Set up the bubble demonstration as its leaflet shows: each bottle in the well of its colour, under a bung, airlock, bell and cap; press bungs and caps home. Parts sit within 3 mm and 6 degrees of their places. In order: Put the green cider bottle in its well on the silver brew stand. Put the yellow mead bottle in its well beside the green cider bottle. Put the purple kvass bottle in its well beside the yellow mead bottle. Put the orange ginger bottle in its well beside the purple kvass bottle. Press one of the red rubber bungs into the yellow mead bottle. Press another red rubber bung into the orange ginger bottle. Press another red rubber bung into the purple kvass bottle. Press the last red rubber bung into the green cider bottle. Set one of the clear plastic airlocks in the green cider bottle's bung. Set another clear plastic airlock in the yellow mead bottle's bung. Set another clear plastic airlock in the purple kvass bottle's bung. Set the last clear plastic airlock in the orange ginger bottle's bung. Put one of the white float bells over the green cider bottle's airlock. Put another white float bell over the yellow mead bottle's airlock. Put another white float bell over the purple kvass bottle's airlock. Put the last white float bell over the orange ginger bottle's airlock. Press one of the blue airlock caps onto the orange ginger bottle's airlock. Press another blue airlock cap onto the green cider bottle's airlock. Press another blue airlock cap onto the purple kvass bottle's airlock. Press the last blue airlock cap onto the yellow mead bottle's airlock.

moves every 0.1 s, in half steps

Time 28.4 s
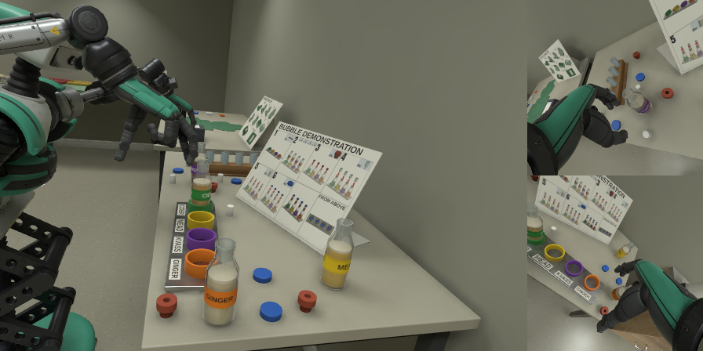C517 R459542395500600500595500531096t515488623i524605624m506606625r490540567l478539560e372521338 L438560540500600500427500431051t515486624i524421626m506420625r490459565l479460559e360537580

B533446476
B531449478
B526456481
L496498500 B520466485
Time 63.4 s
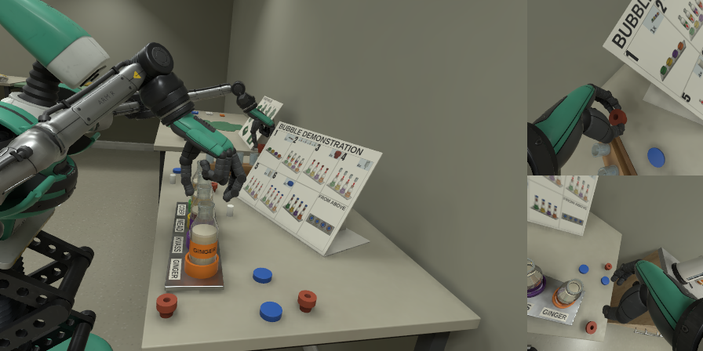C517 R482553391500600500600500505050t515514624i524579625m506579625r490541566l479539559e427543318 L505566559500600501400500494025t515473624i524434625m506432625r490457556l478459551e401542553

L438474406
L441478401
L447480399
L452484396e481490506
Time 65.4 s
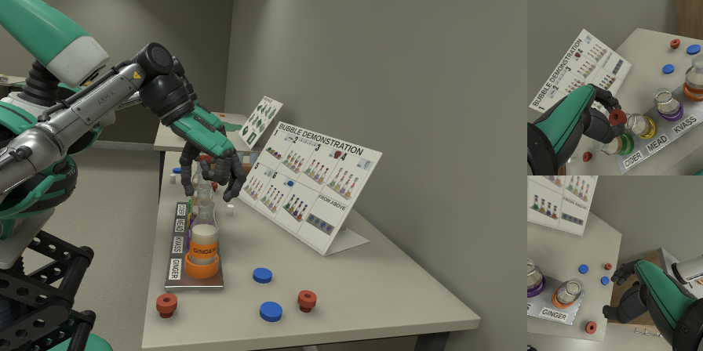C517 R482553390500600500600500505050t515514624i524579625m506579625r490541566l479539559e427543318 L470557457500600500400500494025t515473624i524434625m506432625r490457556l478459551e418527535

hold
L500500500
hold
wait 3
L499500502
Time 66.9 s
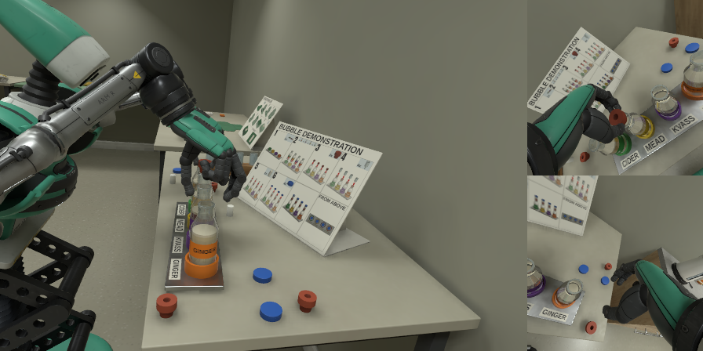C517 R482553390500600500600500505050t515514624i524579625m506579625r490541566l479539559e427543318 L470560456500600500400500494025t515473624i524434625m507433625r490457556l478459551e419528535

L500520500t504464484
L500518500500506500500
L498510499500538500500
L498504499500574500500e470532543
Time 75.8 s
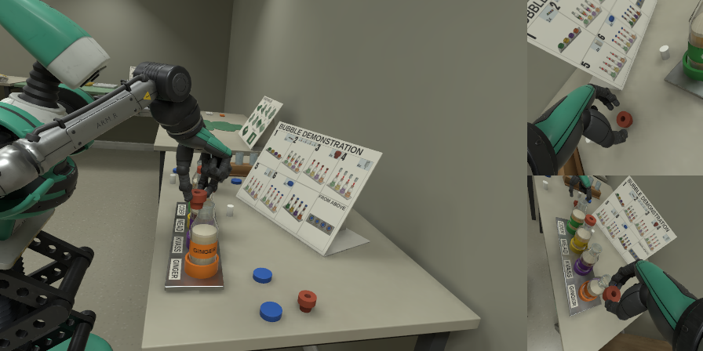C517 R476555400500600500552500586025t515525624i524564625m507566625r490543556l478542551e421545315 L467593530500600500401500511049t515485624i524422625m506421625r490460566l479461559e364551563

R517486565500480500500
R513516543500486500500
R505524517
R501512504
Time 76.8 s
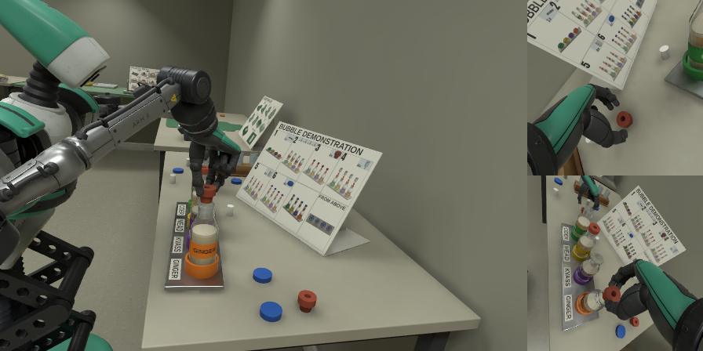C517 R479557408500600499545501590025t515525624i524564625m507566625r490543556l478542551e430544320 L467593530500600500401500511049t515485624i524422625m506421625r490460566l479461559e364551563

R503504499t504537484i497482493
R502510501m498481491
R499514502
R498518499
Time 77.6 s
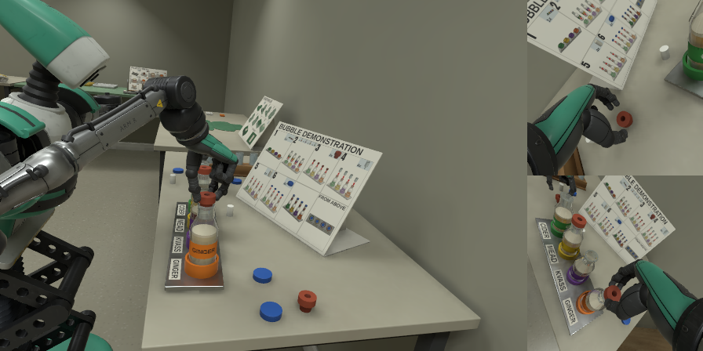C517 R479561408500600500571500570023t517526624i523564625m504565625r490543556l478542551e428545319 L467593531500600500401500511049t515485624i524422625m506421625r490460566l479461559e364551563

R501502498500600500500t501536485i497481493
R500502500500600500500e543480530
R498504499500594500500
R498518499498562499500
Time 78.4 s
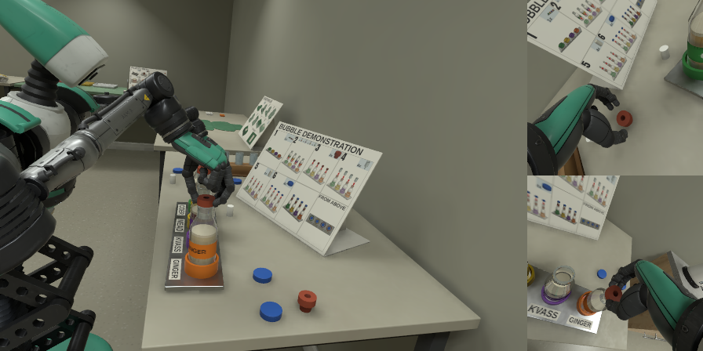C517 R479564408502600501600498506023t515527624i524563625m504566624r490543556l478542551e437542325 L467593531500600500401500511049t515485624i524422625m506421625r490460566l479461559e364550563

hold
R499528496
R499524496
R499510496
R499494496
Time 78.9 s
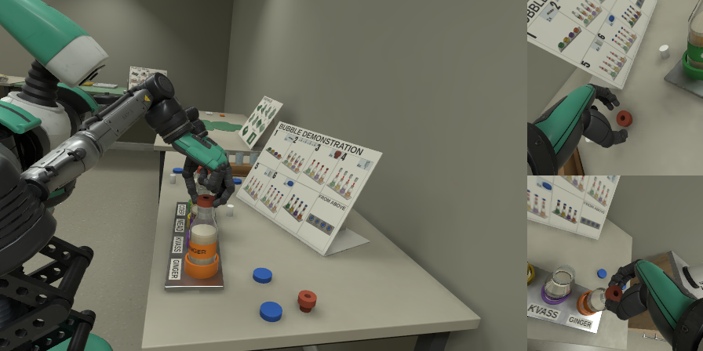C517 R479564408501600500600499507023t516526624i524563625m504566624r490543556l478542551e437542325 L467593531500600500401500511049t515485624i524422625m506421625r490460566l479461559e364551563

R499488496
R499484497
R498484499
R497488501
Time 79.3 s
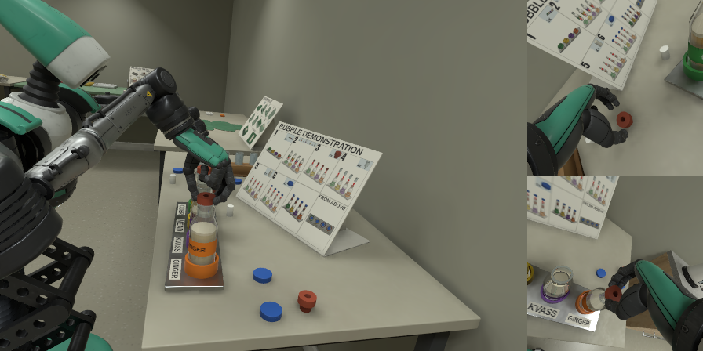C517 R479562407500600500600500506023t516526624i524563625m504566624r490543556l478542551e438542326 L467593530500600500401500511049t515485624i524422625m506421625r490460566l479461559e364551563

hold
hold
hold
hold
R499504502
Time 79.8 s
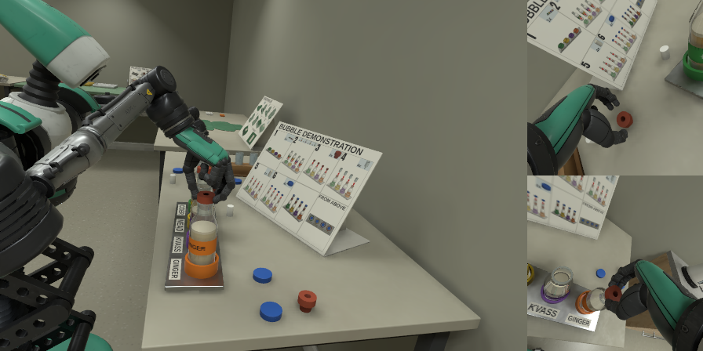C517 R479561407500600500600500506023t516526624i524563625m504566624r490543556l478542551e438541326 L467593530500600500401500511049t515485624i524422625m506421625r490460566l479461559e364550563

R499512504t501528490i498487495m501486494
R499512504t500510498i499495499m501495499
R499506502t500499500i500501500m500501500
hold
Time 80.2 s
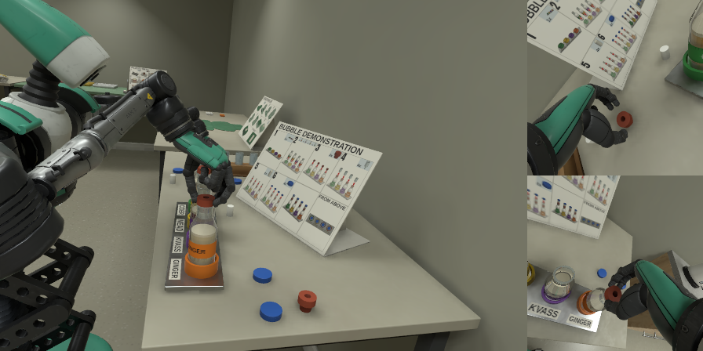C517 R479563408500600500600500506026t516524624i524564625m505566625r490543556l478542551e438542326 L467593530500600500401500511049t515485624i524422625m506421625r490460566l479461559e364550563

Rt500499500i500502500m499502500
Rt500499500i500502500m500502500
R500494500t500495499i500507500m500506500r500499501l500499501
R502470501t499490499i499512500m501511500r500497503
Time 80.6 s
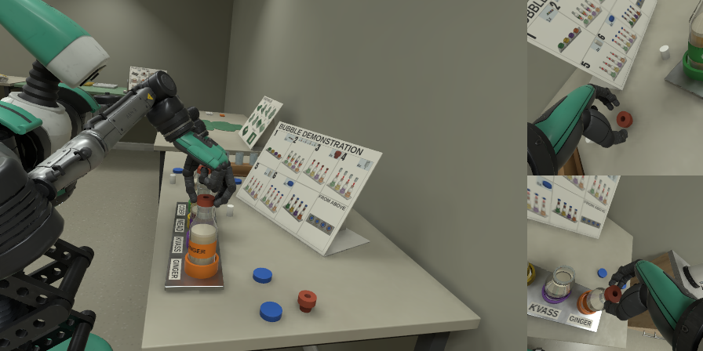C517 R479563408500600500600500506032t516522624i524568625m504570625r490542556l478542551e438542326 L467593530500600500401500511049t515485624i524422625m506421625r490460566l479461559e364550563

R510448497t499492500r500498506l501498505
R538450488500496500500t499496500i500506500m501504500r500499504l500499503
R567472477500494500500t500500501i500502500r500500503l501498503e497496497
R585508468500492500500m501500500r500500502l501499504e491508490
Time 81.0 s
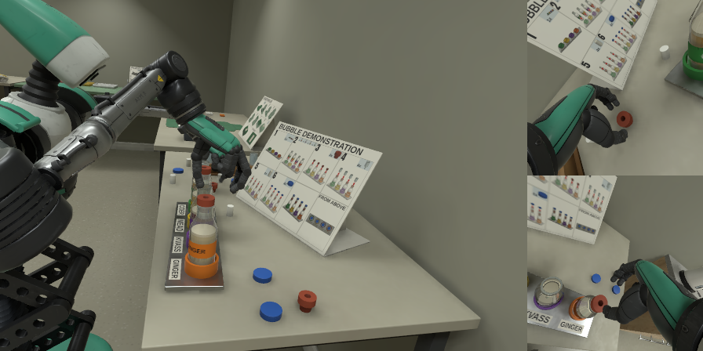C517 R486555406500600500600500509049t515514624i524578625m505578625r490540561l478539555e439540327 L467593531500600500401500511049t515485624i524422625m506421625r490460566l479461559e364550563

R588534465500492500500r500500502e489516488
R588552465500492500500r500500502l500501503
R590556466501492498500r500500502l500500501
R588560465501492498500r500500502l500500501
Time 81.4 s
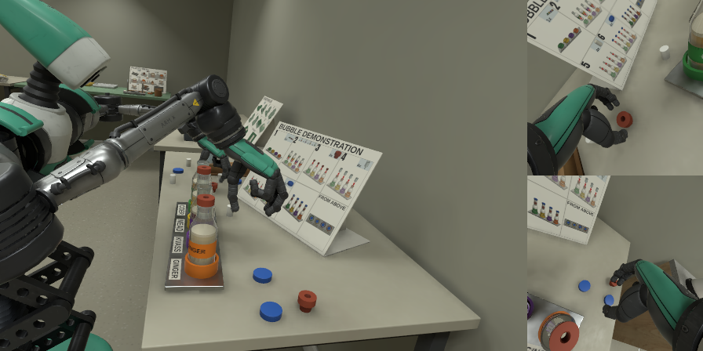C517 R505563399499600500599501514048t515515625i524578625m506578625r490540564l479539559e438544326 L467593530500600500401500511049t515485624i524422625m506421625r490460566l479461559e364551563

R586562467501492498500r500500502
R583566468501492498500
R583570470501492498500
R578572472501494498500
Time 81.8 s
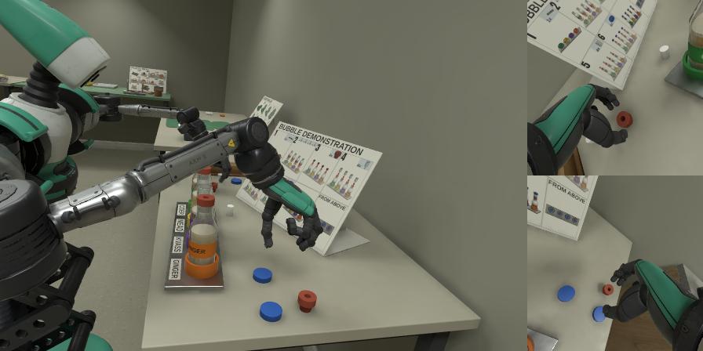C517 R522576392499600500598501520048t515515625i524578625m506578625r490540566l479539560e440548327 L467593530500600500401500511049t515485624i524422625m506421625r490460566l479461559e364551563

R570574476501494498500
R551572482e509514510
R529564489
R512542496
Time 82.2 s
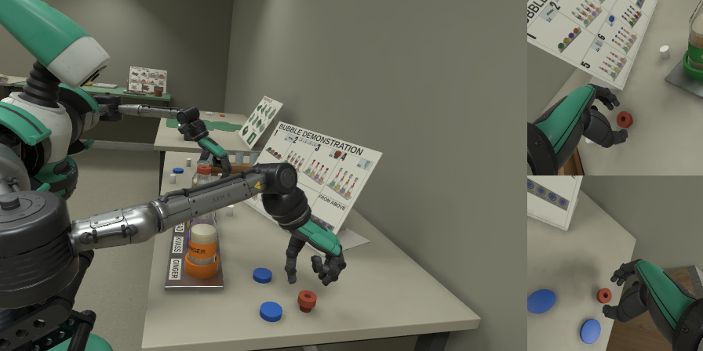C517 R532589388499600500597501523048t515515625i524578625m506578625r490540566l479539560e442551329 L467593530500600500401500511049t515485624i524422625m506421625r490460566l479461559e364550563

R503520499501498498500
hold
hold
hold
R499514502
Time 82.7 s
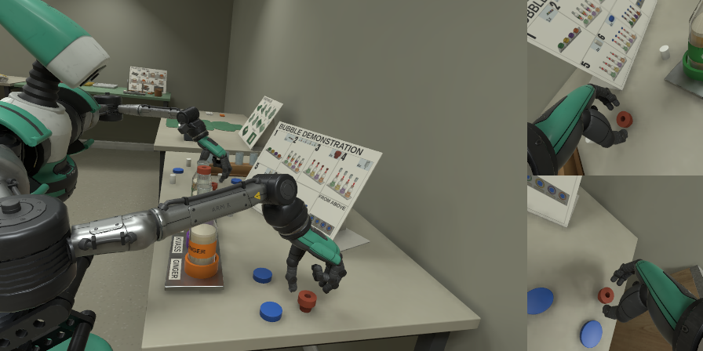C517 R533593388499600500597500524048t515515625i524578625m506578625r490540566l479539560e442552329 L467593530500600500401500511049t515485624i524422625m506421625r490460566l479461559e364551563

R501526503t500503500i500497500m500498501
R499532502t500505500i500495500m500496501
R499528502t500505500i500495500m500495500
R497518501t500505500i500495500m500494500
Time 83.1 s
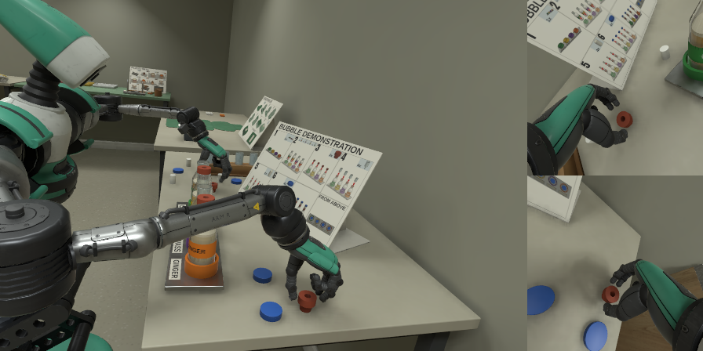C517 R533599388499600500597500524040t515519625i524573625m506575626r490540566l479539560e442554329 L467593530500600500401500511049t515485624i524422625m506421625r490460566l479461559e364551563

Rt500505500i500495500m500495500
Rt499505500i500495500m500495500
R501500498t499505500i500495500m500495500
Rt500500499i500495500m500499500
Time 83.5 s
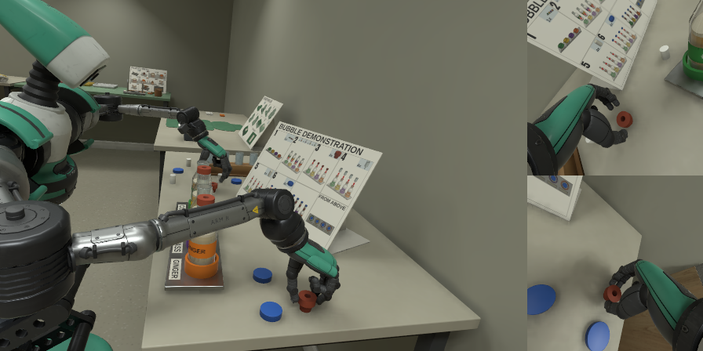C517 R533600388500600500597500524030t515524625i524568625m506569626r490540566l479539560e442554329 L467593530500600500401500511049t515485624i524422625m506421625r490460566l479461559e364551563

Rt500506499i500498500m500497499
Rt501518495i499494498m500493497r500501498l500500498
Rt503527492i498490497m500488496r500500497l501500497
Rt502521494i499491497m500491496r500500497
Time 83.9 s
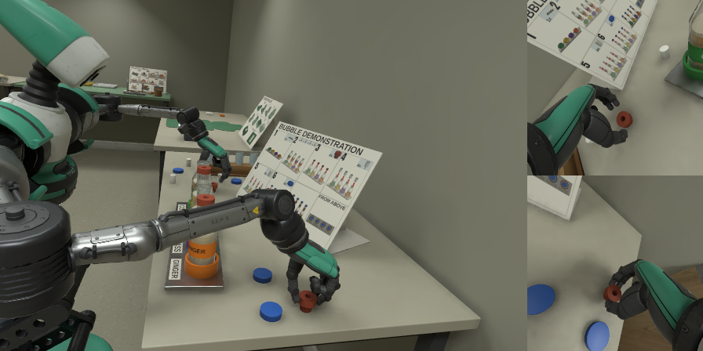C517 R533600388499600500597500524027t515526624i524567625m506568625r490540564l479539558e442554329 L467593530500600500401500511049t515485624i524422625m506421625r490460566l479461559e364551563

R497498501i499490497m500490496r500500497l501501497
R497490501r500500497
R500478500t502521494r500500497l500500498
R500466500i498490497r500500497l500500498
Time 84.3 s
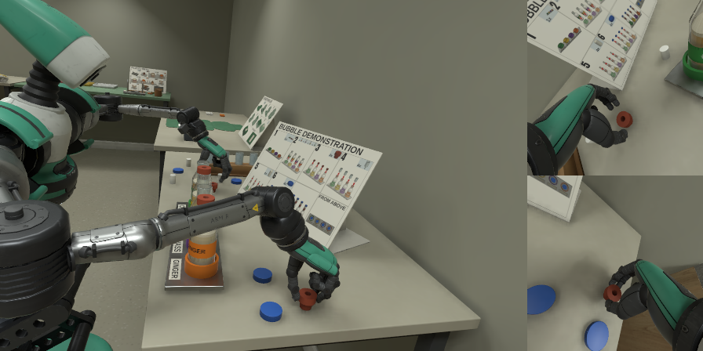C517 R533598388500600500597500524027t515526624i524567625m506568625r490540561l479540555e442553329 L467593530500600500401500511049t515485624i524422625m506421625r490460566l479461559e364551563

R497462501t503522494l500500498
R497472501t503523493i498489497m499489496r500501497l500501498
Rl500501498
R500498500
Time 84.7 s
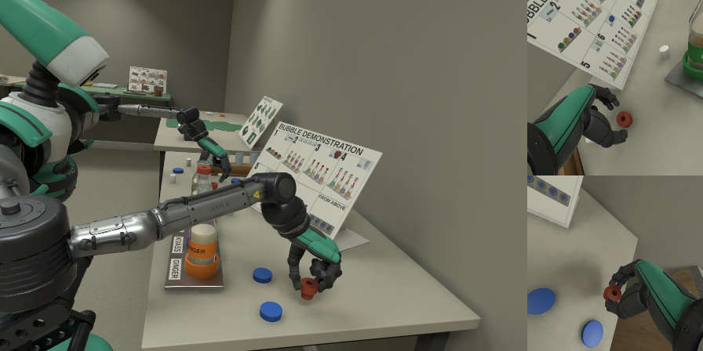C517 R533593388500600500597500524026t515526624i524567625m506568625r490541557l479541552e442552329 L467593530500600500401500511049t515485624i524422625m506421625r490460566l479461559e364551563

Rt503524492i498488496r499501499l500501499
R497494501t503525492
R483470511500494500500i499487496m500488496r500501499
R465444522500486500500t502525492r500502499
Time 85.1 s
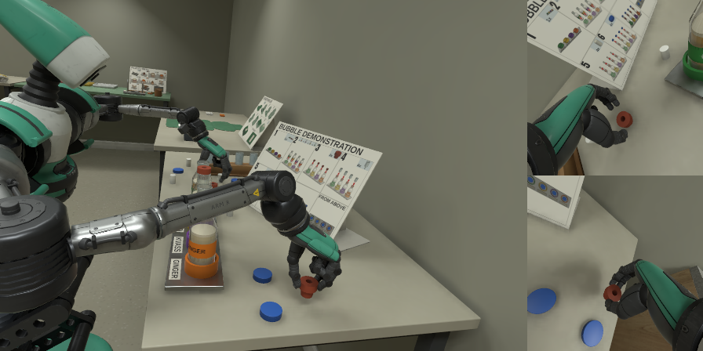C517 R532592388499600500597500524026t515526624i523567625m505568625r490542556l478541551e442552329 L467593530500600500401500511049t515485624i524422625m506421625r490460566l479461559e364551563

R444432538500476500500t502526491
R428434549500470500500t502527491i498486496e486478486
R419442556500466500500m500487495
R416446558500466500500
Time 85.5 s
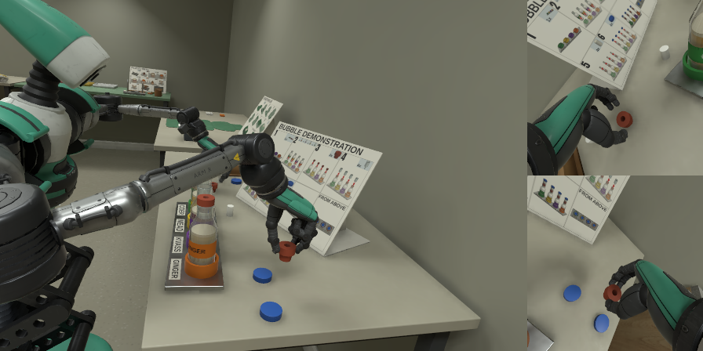C517 R521579397500600500591500540026t515526624i524567625m506568625r490543556l478542551e439548326 L467593530500600500401500511049t515485624i524422625m506421625r490460566l479461559e364551563

R416448559499464502500
R415448561499464502500
R414448563499464502500
R414448565501464503500
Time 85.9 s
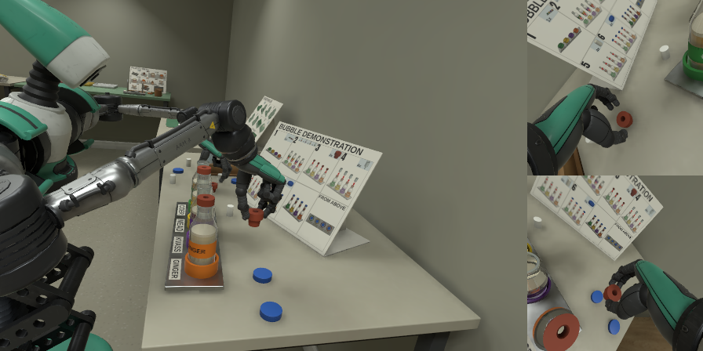C517 R501567411500600500577500564026t515526624i524567625m506568625r490543556l478542551e440546327 L467593530500600500401500511049t515485624i524422625m506421625r490460566l479461559e364551563

R415450566501464503500
R416452564500464500500e520478522
R414452563500464500500
R417460560499466502500
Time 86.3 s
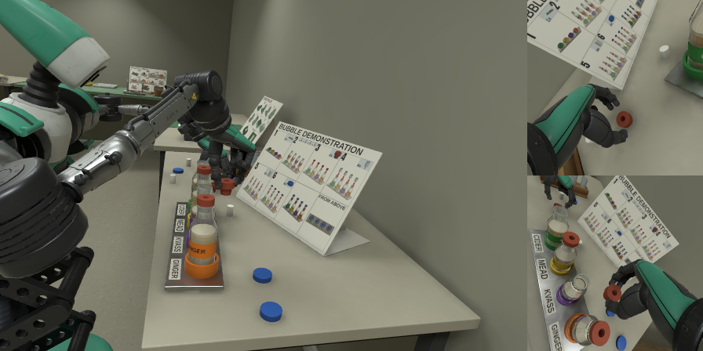C517 R484557424501600500558500581026t515526624i524567625m506568625r490543556l478542551e443542331 L467593530500600500401500511049t515485624i524422625m506421625r490460566l479461559e364551563

R430482550501470503500
R449506535501478503500
R473514518
R492508506502496501500
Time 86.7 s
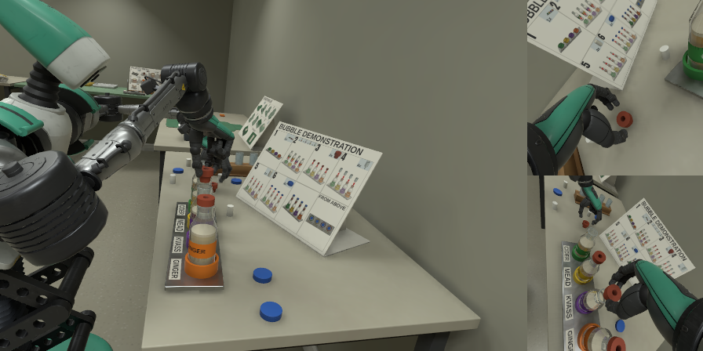C517 R473556432500600500545501589026t515526624i524567625m506568625r490543556l478542551e446542334 L467593530500600500401500511049t515485624i524422625m506421625r490460566l479461559e364551563

R500504500
R500502500
hold
Rt504527491
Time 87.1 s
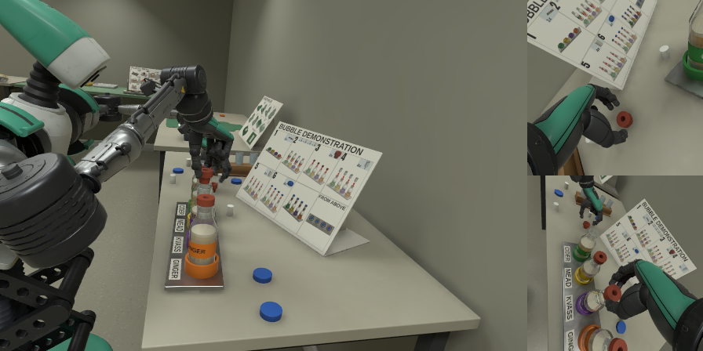C517 R473557432500600500545500590026t515526624i524567625m506568625r490543556l478542551e446542334 L467593530500600500401500511049t515485624i524422625m506421625r490460566l479461559e364551563

R500500500t505531488i497483494m500485494
R501510498t505536485i497481493m500483493
R501520498
R503526499i497480493
